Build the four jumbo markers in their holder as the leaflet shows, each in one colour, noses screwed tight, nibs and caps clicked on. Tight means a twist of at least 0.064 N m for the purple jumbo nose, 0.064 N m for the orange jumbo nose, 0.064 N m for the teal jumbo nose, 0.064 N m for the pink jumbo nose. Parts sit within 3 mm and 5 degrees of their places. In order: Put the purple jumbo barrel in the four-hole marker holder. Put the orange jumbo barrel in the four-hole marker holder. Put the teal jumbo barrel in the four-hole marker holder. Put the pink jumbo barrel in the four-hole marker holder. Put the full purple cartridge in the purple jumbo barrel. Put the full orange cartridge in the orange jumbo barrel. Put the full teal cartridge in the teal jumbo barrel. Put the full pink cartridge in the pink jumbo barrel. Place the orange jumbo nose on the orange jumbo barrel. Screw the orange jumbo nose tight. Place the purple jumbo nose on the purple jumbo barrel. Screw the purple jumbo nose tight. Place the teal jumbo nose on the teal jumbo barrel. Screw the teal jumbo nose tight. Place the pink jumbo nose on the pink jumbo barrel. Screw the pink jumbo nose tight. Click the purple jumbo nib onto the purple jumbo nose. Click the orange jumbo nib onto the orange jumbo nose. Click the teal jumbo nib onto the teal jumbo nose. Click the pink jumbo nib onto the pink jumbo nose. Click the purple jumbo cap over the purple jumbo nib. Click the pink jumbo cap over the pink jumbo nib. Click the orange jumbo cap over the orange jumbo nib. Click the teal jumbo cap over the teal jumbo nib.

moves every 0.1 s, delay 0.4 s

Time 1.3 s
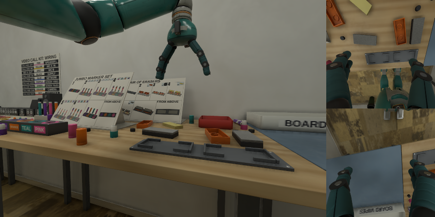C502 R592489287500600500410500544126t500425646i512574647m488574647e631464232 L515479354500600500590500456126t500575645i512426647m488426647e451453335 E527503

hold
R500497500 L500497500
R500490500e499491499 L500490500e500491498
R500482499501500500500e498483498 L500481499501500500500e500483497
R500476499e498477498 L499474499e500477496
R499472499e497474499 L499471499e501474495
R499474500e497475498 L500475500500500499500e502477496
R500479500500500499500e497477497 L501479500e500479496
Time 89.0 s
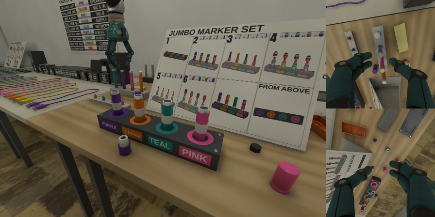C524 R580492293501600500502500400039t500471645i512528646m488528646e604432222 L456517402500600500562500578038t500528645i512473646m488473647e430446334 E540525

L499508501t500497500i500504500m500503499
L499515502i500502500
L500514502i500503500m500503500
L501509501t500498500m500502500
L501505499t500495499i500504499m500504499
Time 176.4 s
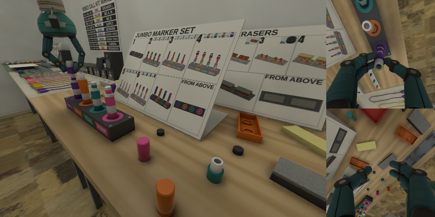C524 R580492293501600500502500400039t500471645i512528646m488528646e604432222 L425516363501600500412501452016t500516645i512483646m488483646e386444300 E540525

L500505500
L500505500
L500505500
L500505500
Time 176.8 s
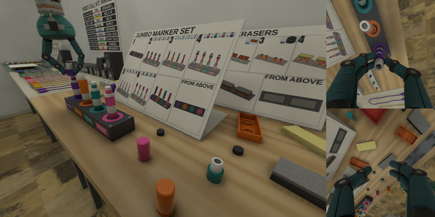C524 R580492293501600500502500400039t500471645i512528646m488528646e604432222 L424518363503600500412502452016t500516645i512483646m488483646e385444300 E540525

L500505500
L500505499
L500503499
L500501500
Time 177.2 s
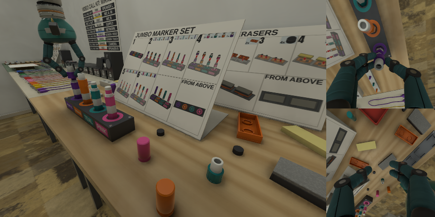C524 R580492293501600500502500400039t500471645i512528646m488528646e604432222 L424520363503600500412502452016t500516645i512483646m488483646e386444300 E540525

hold
hold
L500500501500511500500t500488495i500511496m500509497
L500500501500525500500t500487495m500510497
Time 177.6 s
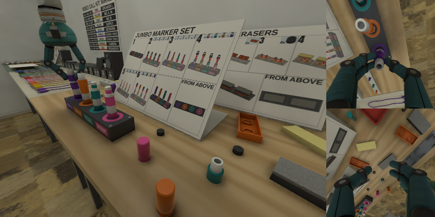C524 R580492293501600500502500400039t500471645i512528646m488528646e604432222 L424522363503600500412502452016t500516645i512483646m488483646e386444301 E540525

L500500501500540500500i500512496
L500500501500552500500e501505504
L500500502500557501500
L501500502500559501500
L502500501500559500500
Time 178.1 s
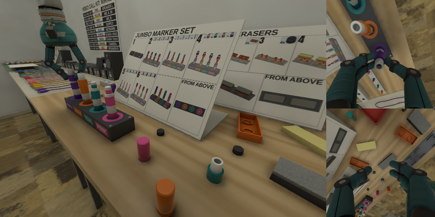C524 R580492293501600500502500400039t500471645i512528646m488528646e604432222 L424522363503600499405503469016t500516645i512483646m488484646e386444301 E540525

L502500500500558500500
L501500500500558500500e501502502
L501501500499558500500
L502500500500558500500
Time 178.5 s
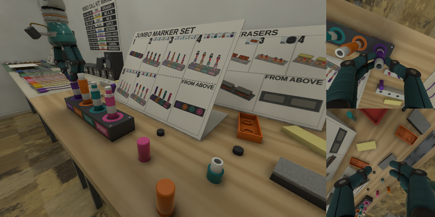C524 R580492293501600500502500400039t500471645i512528646m488528646e604432222 L425522364501600497413502549016t500516645i512483646m488484646e387445303 E540525

L501500499500558500500
L501500499500558500500e498503499
L501500499500559500500
L501500499500558500500
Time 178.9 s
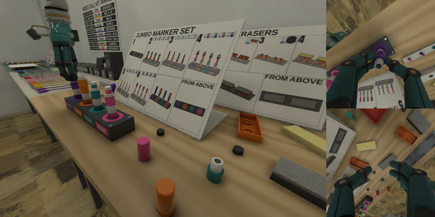C524 R580492293501600500502500400039t500471645i512528646m488528646e604432222 L425522364499600497482503598016t500516645i512483646m488484646e388445304 E540525

L500500498500558500500
L500500497500558500500e497502496
L499500497500558500500
L499500498499559500500
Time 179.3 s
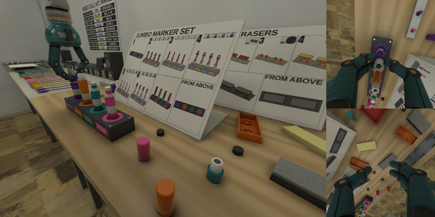C524 R580492293501600500502500400039t500471645i512528646m488528646e604432222 L426522364497600499565502576016t500516645i512483646m488484646e387446304 E540525

L499500499499559500500e497503497
L499501499500558500500
L499501498500558500500
L498500499500558500500
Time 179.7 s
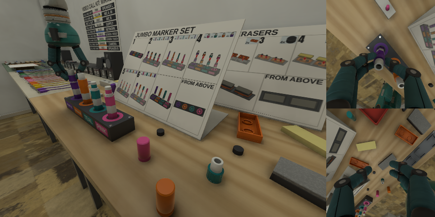C524 R580492293500600500502500400039t500471645i512528646m488528646e604432222 L426522363497600502600503499016t500516645i512483646m488484646e386446302 E540525

L498500500500558500500e498503498
L498500500500558500500
L498500500499554500500
L499500500499534500500
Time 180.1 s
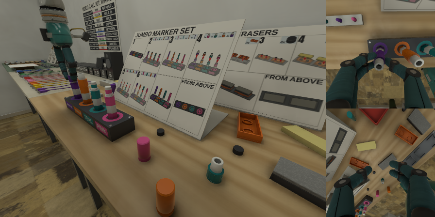C524 R580492293501600500502500400039t500471645i512528646m488528646e604432222 L425522362499600503562503422016t500516645i512483646m488484646e385446300 E540525

hold
L500499500500502500500
hold
hold
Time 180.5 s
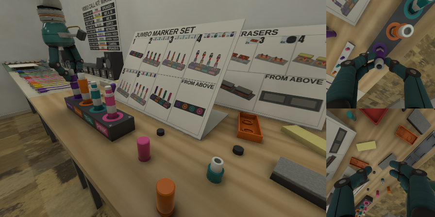C524 R580492293501600500502500400039t500471645i512528646m488528646e604432222 L425522362502600502482502402016t500516645i512483646m488484646e384447300 E540525

L500500500500497500500t500490497i500509497m500507498
L501500500500491500500t500497499i500503499m500502499e499503500
L501500499499473501500t500501500i500499500m500499500
L501501499499454501500t500502500i500498500m500498500
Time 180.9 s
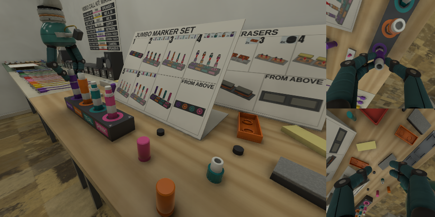C524 R580492293501600500502500400039t500471645i512528646m488528646e604432222 L425522362502600502471502404016t500516645i512483646m488484646e384447300 E540525

L501501499499446501500t500503500i500497500m500497500
L502501500499444500500t500504500i500496500m500496500e502501503
L502501501499444500500t500505500i500495500m500495500
L501500501499444500500t500504500
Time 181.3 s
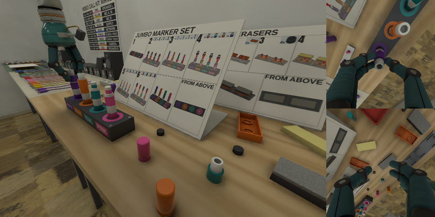C524 R580492293501600500502500400039t500471645i512528646m488528646e604432222 L425522362501600502491502400018t500518645i512482646m488483646e384447300 E540525

L500500501500444500500i500498500m500498500
L501500502500444500500e500501501
L501500501500444500500t500501500
L500500501500444500500
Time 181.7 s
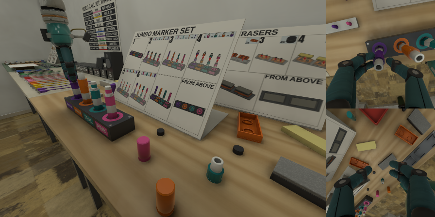C524 R580492293501600500502500400039t500471645i512528646m488528646e604432222 L426522362500600500568500426027t500522645i512478646m488478646e386446301 E540525

L499501501500444500500
L500500501500444500500
L500500500500444500500e500501500
L500499501500444500500
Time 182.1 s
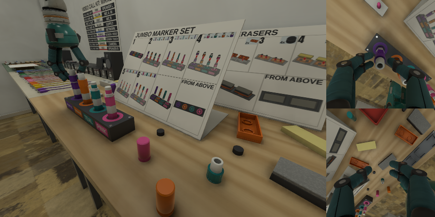C524 R580492293501600500502500400039t500471645i512528646m488528646e604432222 L426523363500600500600500502031t500524645i512476646m488476646e386446302 E540525

L499499501500444500500
L499499500500444500500
L499500500500444500500e499500499
L499500500500444500500
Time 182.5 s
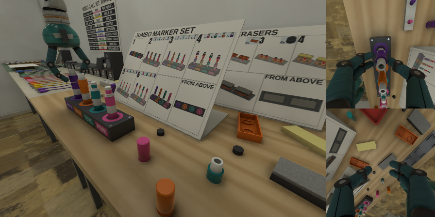C524 R580492293501600500502500400039t500471645i512528646m488528646e604432222 L426523363500600500564500576032t500525645i512476646m488476646e386445302 E540525

L499500500500445500500
L499501499500444501500e500501500
L499500499500444500500
L499500499500444500500
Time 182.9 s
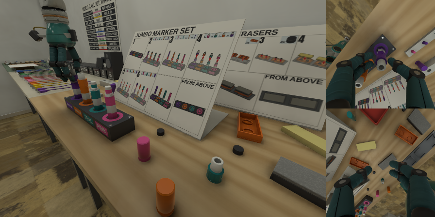C524 R580492293501600500502500400039t500471645i512528646m488528646e604432222 L425522363500600500485500599032t500525645i512476646m488476646e386445302 E540525

L500500499500444500500
L501500499500444500500e499502500
L500500499500445500500
L500500499500448500500
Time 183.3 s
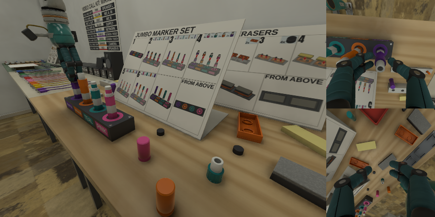C524 R580492293501600500502500400039t500471645i512528646m488528646e604432222 L425522363500600500416500554032t500525645i512476646m488476646e386445302 E540525

L500500499500467500500
hold
hold
L500500500500500500500
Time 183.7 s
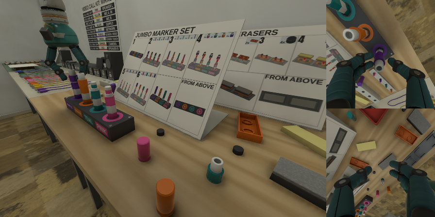C524 R580492293501600500502500400039t500471645i512528646m488528646e604432222 L425522363500600500404500474032t500525645i512476646m488476646e386445302 E540525

hold
Lt500496500i500504500m500504500
L500500501500504500500t500488500i500512500m500512500
L500500501500511500500t500491500i500508500m500508500
L500501500500529500500t500496499i500503499m500503499
L499501500500547500500t500493496i500504498m500507497
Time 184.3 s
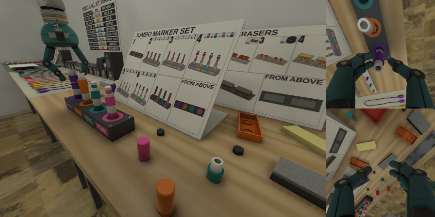C524 R580492293501600500502500400039t500471645i512528646m488528646e604432222 L425522362500600500415500447032t500525645i512476646m488476646e386444302 E540525

L499501501500554500500t500487494i500508496m500511495e499503500
L499501501500555499500
L499501501500556500500t500487495i500509497m500513496
L499501501500557500500
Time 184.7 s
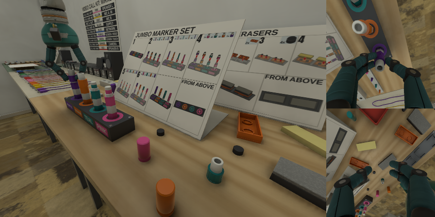C524 R580492293501600500502500400039t500471645i512528646m488528646e604432222 L425522363500600500406500467018t500518646i512483647m488482647e386444302 E540525

L500501501500557500500e499503500
L500500500500556500500
L500500500500556500500
L501501500500556500500
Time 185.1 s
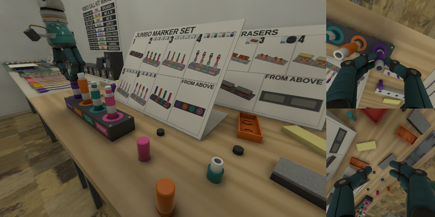C524 R580492293501600500502500400039t500471645i512528646m488528646e604432222 L424523363500600500412500547016t500516644i512485645m488482646e386444302 E540525

L501500500500556500500e500502501
L501500500500556500500
L501500500501557500500
L501500499501556500500
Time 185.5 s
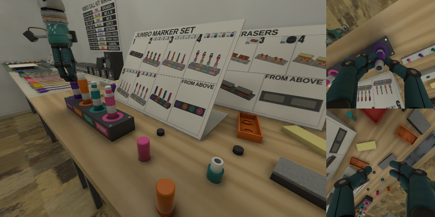C524 R580492293501600500502500400039t500471645i512528646m488528646e604432222 L425523363501600500478500597016t500517645i512485645m488483646e386445302 E540525

L501500499500556500500e499503500
L501500499500556500500
L501500499500556500500
L500500499500557500500
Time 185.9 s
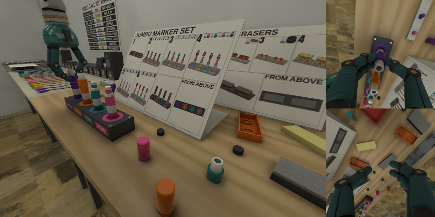C524 R580492293501600500502500400039t500471645i512528646m488528646e604432222 L425523364501600500559500581015t500517645i512485645m488483646e386445302 E540525

L500500499500557500500e499503500
L500500498500556500500
L500500498500556500500
L499501498500556500500
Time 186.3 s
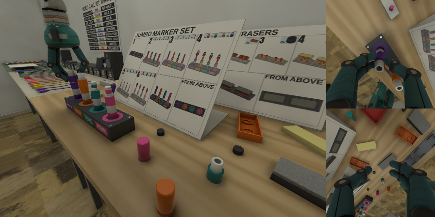C524 R580492293501600500502500400039t500471645i512528646m488528646e604432222 L426523363501600500600499510016t500517645i512485645m488483646e386446302 E540525

L499501499500557500500e499504500
L499500499500557500500
L499500499500556500500
L498500499500552500500
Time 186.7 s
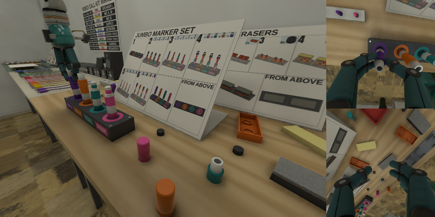C524 R580492293501600500502500400039t500471645i512528646m488528646e604432222 L426523363500600500573500431016t500517645i512485645m488483646e386446302 E540525

L499500500500533500500
hold
Lt500489496i500505499m500511496
Lt500492497i500503499m500509496
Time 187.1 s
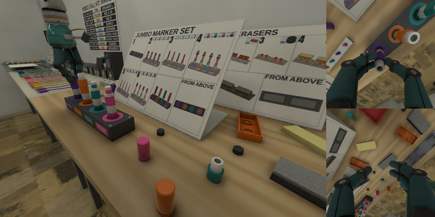C524 R580492293501600500502500400039t500471645i512528646m488528646e604432222 L425523362500600500496500400016t500517645i512485645m488483646e386447302 E540525

Lt500494498m500507498
L499500500499497500500t500498499i500501499m500503499
L499500500500491500500t500501500i500500499m500499500
L500500499500474500500t500502500i500498500m500498500
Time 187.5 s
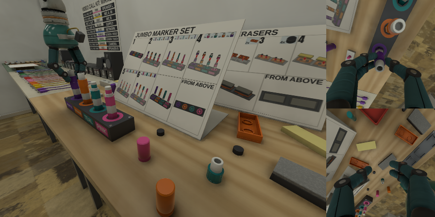C524 R580492293501600500502500400039t500471645i512528646m488528646e604432222 L425523362500600500467500406016t500517645i512485646m488483646e386447302 E540525

L500500499500456500500t500503500i500497500m500497500e499501499
L500500500500447500500t500504500i500496500m500497500
L500500500500446500500t500504500i500494501m500496500
L500500500500446500500t500504500i500494501m500497500e500501500
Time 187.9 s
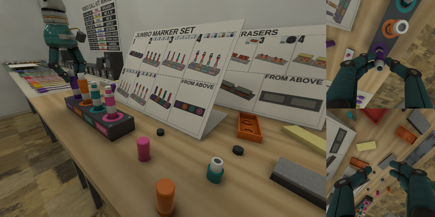C524 R580492293501600500502500400039t500471645i512528646m488528646e604432222 L425523362500600500478500402019t500518645i512484645m488481647e386447302 E540525

L501499500500446500500i500497501
L501499501500446500500
L501500501500446500500
L501500502500446500500e500501501
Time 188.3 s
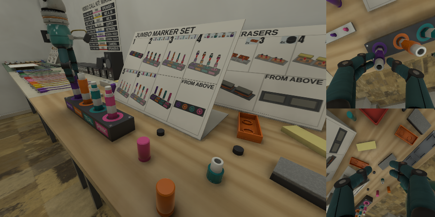C524 R580492293501600500502500400039t500471645i512528646m488528646e604432222 L425523362500600500553500415028t500523645i512478646m488477647e386446302 E540525

L500500501500446500500
L500500501500446500500
L500501501500446500500
L500500501500446500500
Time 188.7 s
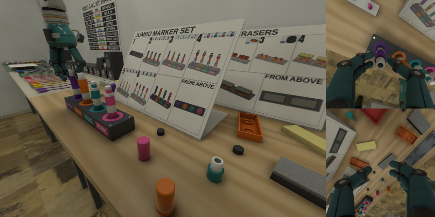C524 R580492293501600500502500400039t500471645i512528646m488528646e604432222 L425523363500600500598500481031t500525645i512476647m488476647e386446302 E540525

L499500500499446501500e500500500
L499500501500446501500
L499500501500446500500
L499500500500446500500e499501499
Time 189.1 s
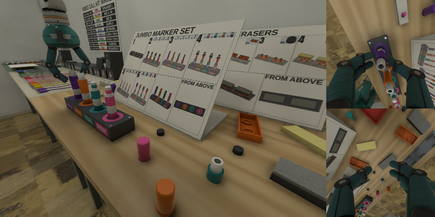C524 R580492293501600500502500400039t500471645i512528646m488528646e604432222 L425523363501600500581500559031t500525645i512476647m488476647e386446302 E540525

L499500500500450500500
L500500500500469500500
L499500500500489500500
L500500500500498500500
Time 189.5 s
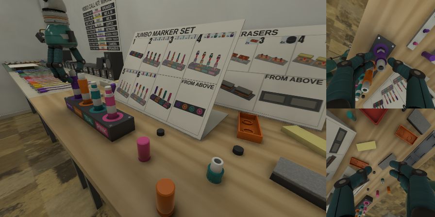C524 R580492293501600500502500400039t500471645i512528646m488528646e604432222 L425523363500600500512500599031t500525645i512476647m488476647e387445302 E540525

L500500500
hold
L500500500500501500500t500497500i500504500m500505500
L500500500500504500500t500489500i500512500m500512500
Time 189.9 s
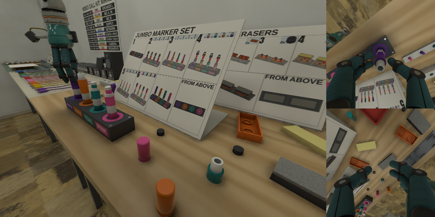C524 R580492293501600500502500400039t500471645i512528646m488528646e604432222 L425523363500600500474500597031t500525645i512476647m488476647e386445302 E540525

L500500500500511500500
L501500500500530500500t500497499i500503499m500503499
L502500500500548500500t500494497i500503498m500506497
L502500500500556500500t500488494i500506496m500510495e500502501
L502500500500558500500t500487495i500508497m500511496
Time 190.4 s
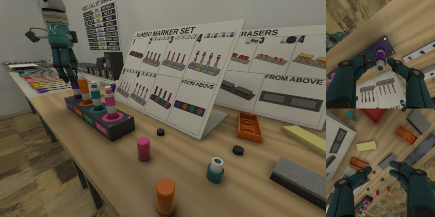C524 R580492293501600500502500400039t500471645i512528646m488528646e604432222 L425523363500600500476500597024t500521645i512480647m488480647e386445302 E540525

L502500500500558500500i500506498
L502499499500558500500t500487495i500507498m500512496e500502501
L502499499500558500500
L501500498500557500500
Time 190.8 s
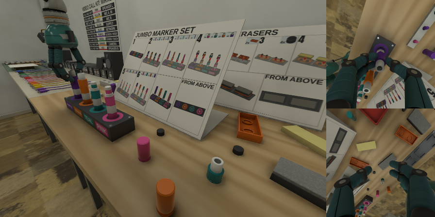C524 R580492293501600500502500400039t500471645i512528646m488528646e604432222 L425523363500600500538500593016t500518645i512486645m488483646e387445303 E540525

L501500498500549500500
L501500498500541500500
L501500498500537500500e498503499
L500500498499536500500
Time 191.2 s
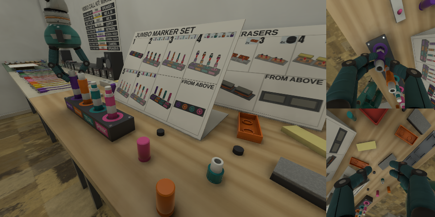C524 R580492293501600500502500400039t500471645i512528646m488528646e604432222 L426523363500600500595501530015t500517644i512486645m488483646e387446303 E540525

L500499498499535500500
L500499498500534500500
L500500500500500500500
Li500511496
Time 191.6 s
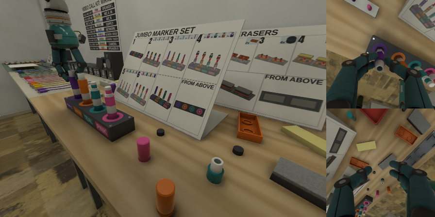C524 R580492293501600500502500400039t500471645i512528646m488528646e604432222 L426523363499600500594501465015t500517644i512486646m488483646e386446303 E540525

hold
hold
hold
Lt500489496i500510497m500511496
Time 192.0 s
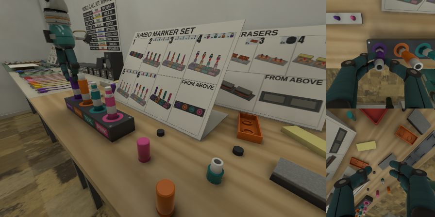C524 R580492293501600500502500400039t500471645i512528646m488528646e604432222 L426523363499600500578501437016t500516644i512484646m488483646e387446303 E540525

L500499500t500494498i500505498m500505498
L500497500t500501500i500499500m500499500
L500491500t500501500i500498500m500498500
L500484499t500502500i500497500m500497500
L503476497500497500500t500503500i500496500m500497500
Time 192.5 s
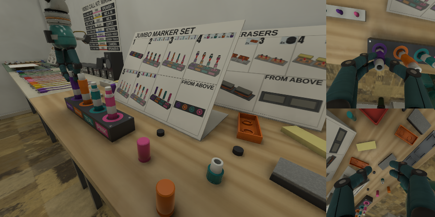C524 R580492293501600500502500400039t500471645i512528646m488528646e604432222 L426524363499600500581501442016t500517645i512484646m488483646e387446303 E540525

L509470494500494500500t500510500i500491500m500491500
L517472488500492500500i500491500
L526477482500491500500e500502501
L534485477500490500500e503502505
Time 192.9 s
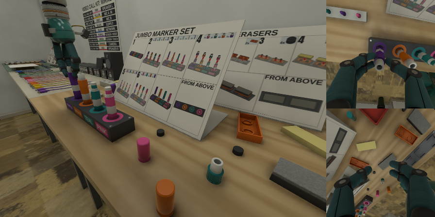C524 R580492293501600500502500400039t500471645i512528646m488528646e604432222 L426518363499600500581501442021t500519645i512481646m488480647e386446302 E540525

L539493473500489500500t500501501e506500508
L542499469499488500500
L543501467499487500500t500501500
L543505467500487499500
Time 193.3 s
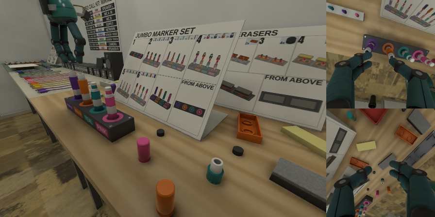C524 R580492293501600500502500400039t500471645i512528646m488528646e604432222 L436507356499600501588501453039t500528645i512472646m488472647e385446301 E540525

L543509468500488499500
L542510469499488500500
L542509471499488499500
L542511470500488499500
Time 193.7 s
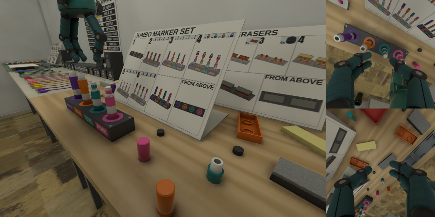C524 R580492293501600500502500400039t500471645i512528646m488528646e604432222 L454506343499600500595501470040t500529645i512472646m488472647e389445305 E540525

L541513468500487500500e536495527
L540514468500487499500e541494525
L540513469500488499500e544495524
L541514468499488499500
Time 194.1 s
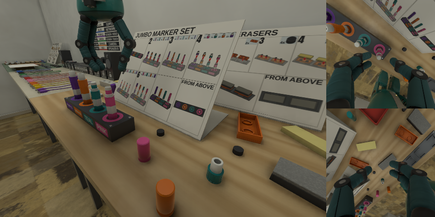C524 R580492293501600500502500400039t500471645i512528646m488528646e604432222 L473511329499600500599501487041t500530645i512472646m488472647e398443315 E540525

L541513468500487499500
L540515468500487500500
L540515468500488500500
L540518470500488499500e561506507
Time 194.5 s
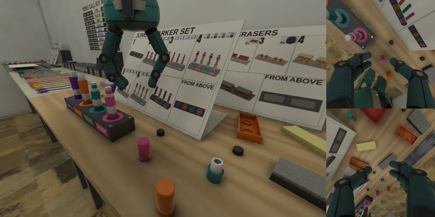C524 R580492293501600500502500400039t500471645i512528646m488528646e604432222 L491517315499600500600501506041t500530645i512472646m488472647e417441327 E540525

L539522472500488499500e560507502
L536523476500488499500
L530522479500490499500
L518517487499493499500
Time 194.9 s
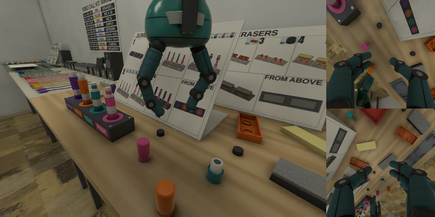C524 R580492293501600500502500400039t500471645i512528646m488528646e604432222 L509524301499600500597501524041t500530645i512472646m488472647e443443335 E540525

L506511495
L501507500500499499500
L500506500
L500504500
